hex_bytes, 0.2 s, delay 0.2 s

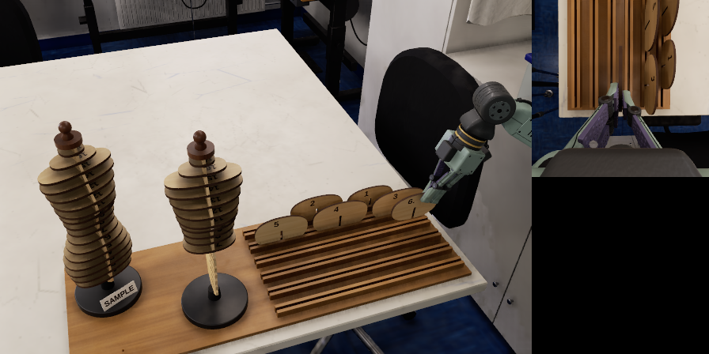R 366 816 958, -37 92 -7, -31 -6 95, 4. Base. Camera 950, 0 62 78, 100 0 0

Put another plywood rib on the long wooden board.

79B83C8A480B806802FFE800800800
